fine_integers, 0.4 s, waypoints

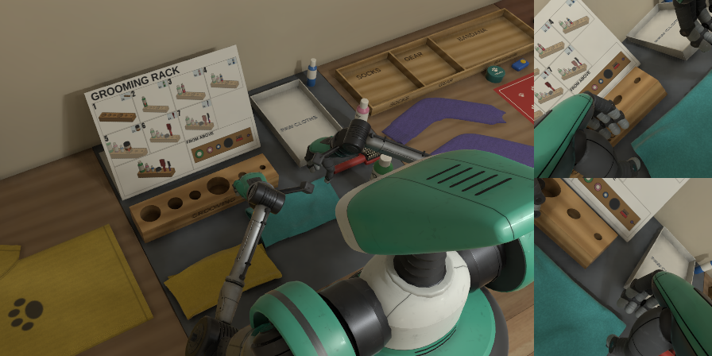R 518 -218 79, -11 -2 -99, 99 8 -11, 38, tips 15 21 124, 21 73 125, 4 73 125, -13 74 122, -28 76 109. L 521 -25 80, 11 -4 -99, -96 26 -11, 40, tips 15 -19 124, 21 -75 125, 4 -75 125, -13 -75 122, -27 -77 110. Base. Camera -240 456 1272, 53 -35 -77, -53 -85 3
51790,-21767,7925,-20772,-22631,1291,3753,1460,2074,12445,2080,7315,12541,412,7338,12522,-1269,7403,12176,-2781,7593,10935,52109,-2481,8000,-18632,24469,-1495,4042,1476,-1919,12439,2093,-7468,12524,370,-7453,12519,-1262,-7513,12178,-2749,-7702,10950,0,0,0

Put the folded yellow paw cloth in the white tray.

51588,-21623,8150,-20854,-22739,1128,4243,1464,1781,12448,2082,7530,12542,410,7519,12526,-1270,7576,12175,-2777,7789,10935,52084,-2371,8149,-18638,24486,-1464,4157,1488,-1851,12443,2090,-7509,12522,373,-7493,12516,-1260,-7558,12177,-2744,-7748,10948,0,3,-2
